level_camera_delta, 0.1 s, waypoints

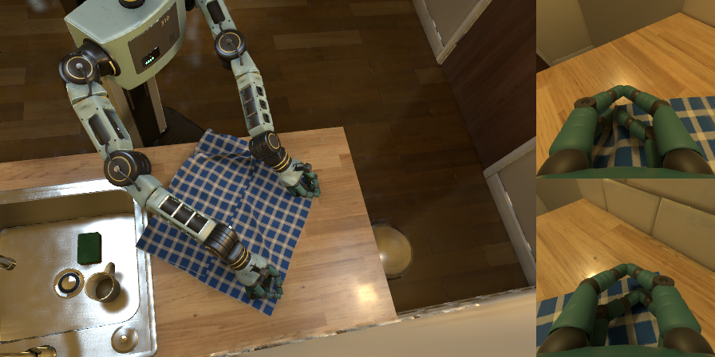R 143 1112 141, 68 57 -46, -57 2 -82, 0, tips 19 -3 131, 19 6 133, -19 20 129, -19 13 122. L 257 1106 427, 70 60 -38, -46 -2 -89, 0, tips 19 2 131, 19 -7 132, -19 -22 129, -19 -7 126. Camera 2048, 10 92 39, 99 -11 0

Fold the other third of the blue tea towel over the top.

R505501515500500500500t500531477i500454459m500468483r500520481 L500500500501500500500t500470477i500544462m500536480r500472473
